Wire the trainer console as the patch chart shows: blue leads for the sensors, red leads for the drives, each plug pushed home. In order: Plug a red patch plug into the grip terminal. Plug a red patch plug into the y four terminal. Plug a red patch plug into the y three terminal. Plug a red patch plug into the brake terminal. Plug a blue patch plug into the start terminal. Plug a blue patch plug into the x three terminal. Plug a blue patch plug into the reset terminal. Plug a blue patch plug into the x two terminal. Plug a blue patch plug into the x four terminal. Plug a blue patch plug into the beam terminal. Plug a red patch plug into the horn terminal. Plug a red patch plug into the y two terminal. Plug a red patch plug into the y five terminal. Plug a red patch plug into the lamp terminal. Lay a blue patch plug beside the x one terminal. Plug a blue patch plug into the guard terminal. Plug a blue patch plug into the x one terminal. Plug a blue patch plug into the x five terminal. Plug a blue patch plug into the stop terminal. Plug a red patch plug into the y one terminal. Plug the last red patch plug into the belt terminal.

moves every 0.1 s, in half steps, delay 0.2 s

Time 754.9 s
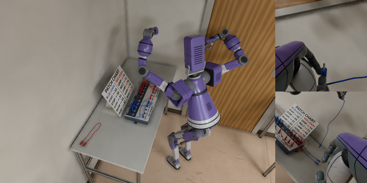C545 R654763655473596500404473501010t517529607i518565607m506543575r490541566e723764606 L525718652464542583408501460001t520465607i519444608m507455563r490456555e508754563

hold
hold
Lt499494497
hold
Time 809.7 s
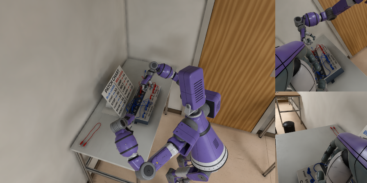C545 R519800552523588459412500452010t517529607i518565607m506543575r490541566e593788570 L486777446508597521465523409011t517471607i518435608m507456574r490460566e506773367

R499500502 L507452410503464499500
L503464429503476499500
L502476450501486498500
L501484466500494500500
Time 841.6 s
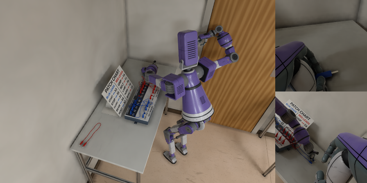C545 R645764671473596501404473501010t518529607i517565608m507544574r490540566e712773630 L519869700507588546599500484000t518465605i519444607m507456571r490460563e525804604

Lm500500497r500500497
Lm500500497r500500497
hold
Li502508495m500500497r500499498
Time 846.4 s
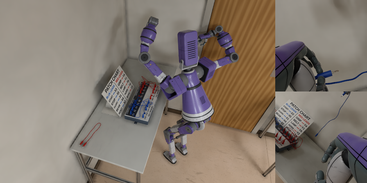C545 R645764671473596501404473501010t518529607i517565608m507544574r490540566e712773630 L523710667447557562424500435001t518465606i520444608m507455563r489457556e510732576

hold
hold
hold
B497503502
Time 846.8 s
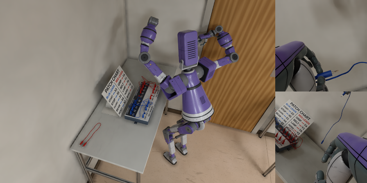C545 R645764671473596501404473501010t518529607i517565608m507544574r490540566e712773630 L523710667447557562424500435001t518465606i520444608m507455563r489457556e510732576

B492507504
B486512507
B480516510
Lt502492497 B475521513
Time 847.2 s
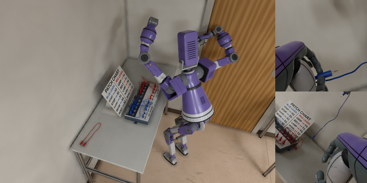C545 R644764670473596500404473500010t518529607i517565608m507544574r490540566e712773629 L522711665446557562425500434001t518465606i520444608m507455563r489457556e509732573

B470525515
B466529517
B462531519
B460533521
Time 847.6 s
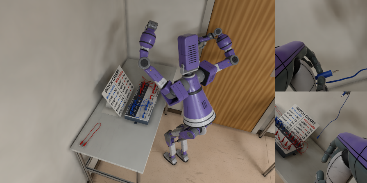C545 R639764657473596499404473497010t518529607i517565608m507544574r490540566e709773620 L517710648444557560427500431001t518465606i520444608m507455563r489457556e508732558

B457535522
B454538524
B453539524
B452540525
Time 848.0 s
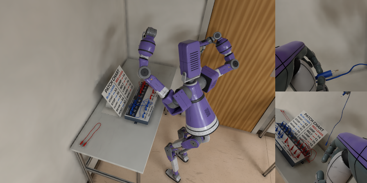C545 R632764637473596498404473491010t518529607i517565608m507544574r490540566e704773604 L511710620440557556431500427000t518465606i520444608m507455563r489457556e508732530

B453539524
B454538523
B456536522
B457535522
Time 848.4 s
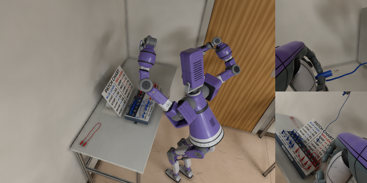C545 R625764612474596496405473484010t518529607i517565608m507544574r490540566e700773585 L506710587437557552437500423000t518465606i520444608m507455563r489457556e509732498

B461533521
B465530518
B468526516
B473522514
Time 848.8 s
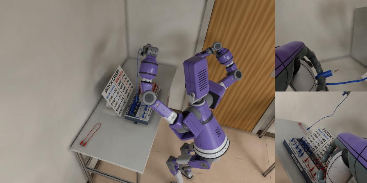C545 R621763590474596495406473478010t518529607i517565608m507544574r490540566e697773568 L504710558434557548441500419000t518465606i520444608m507455563r489457556e512732469

B478518512
B483514509
B489510506
hold
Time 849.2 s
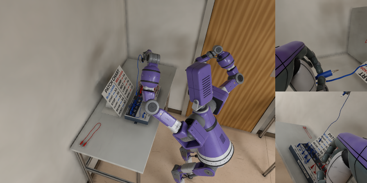C545 R620764577474596494407473475010t518529607i517565608m507544574r490540566e696773557 L503710540432557546445500417001t518465606i520444608m507455563r489457556e515732450

hold
hold
hold
hold
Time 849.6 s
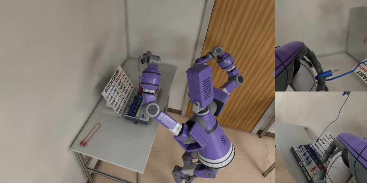C545 R619764575474596493407473474010t518529607i517565608m507544574r490540566e695773554 L503710537432557545445500416001t518465607i520444608m507455563r489457556e516732445

hold
hold
hold
hold
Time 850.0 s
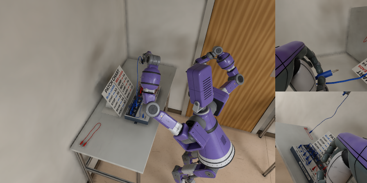C545 R619764575474596493407473474010t518529607i517565608m507544574r490540566e695773554 L503710537431557545445500416001t518465607i520444608m507455563r489457556e516732445

hold
hold
hold
hold
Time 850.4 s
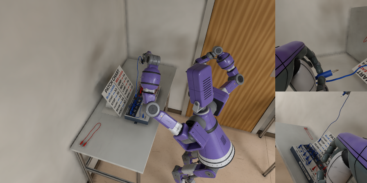C545 R619764575474596493407473474010t518529607i517565608m507544574r490540566e695773554 L503710537431557545445500416001t518465607i520444608m507455563r489457556e516732445

hold
hold
hold
hold
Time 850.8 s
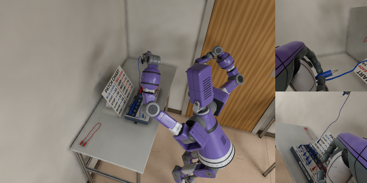C545 R619764575474596493407473474010t518529607i517565608m507544574r490540566e695773554 L503710537431557545445500416001t518465607i520444608m507455563r489457556e516732445

hold
L488500479
L474500453501500503500
L455502421503500503500
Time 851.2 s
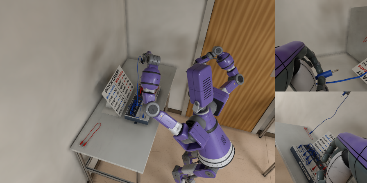C545 R619764575474596493407473474010t518529607i517565608m507544574r490540566e695773554 L503710537431557545445500416001t518465607i520444608m507455563r489457556e516732445

L442502398503500505500
L435504385504500506500e472534408
L436506383504500506500e478538404
L435518387504500508500e480548409
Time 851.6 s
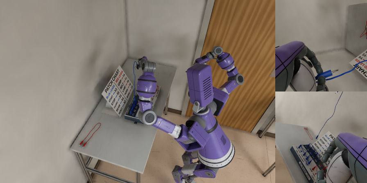C545 R619764575474596493407473474010t518529607i517565608m507544574r490540566e695773554 L493710520430554546445500416001t518465607i520444608m507455563r489457556e510737434

L436532396504500508500e485554413
L441564412504500508500e488568410
L452588431504500508500
L470612458504500508500
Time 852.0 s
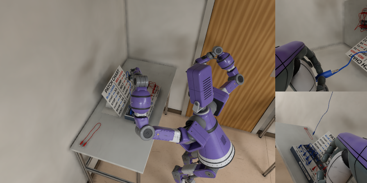C545 R619764575474596493407473474010t518529607i517565608m507544574r490540566e695773554 L480715498427548548445500416001t518465607i520444608m507455563r489457556e506746415

L486622485504500506500
L498630506503500505500
L502628518501500503500e519552443
L506630521
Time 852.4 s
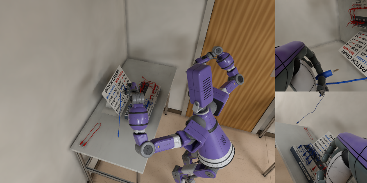C545 R619764575474596493407473474010t518529607i517565608m507544574r490540566e695773554 L474738490424543549445500416001t519465607i520444608m507455563r489457556e506763397

L507626522
L507624530
L507620541500500500500
L511612561500496500500
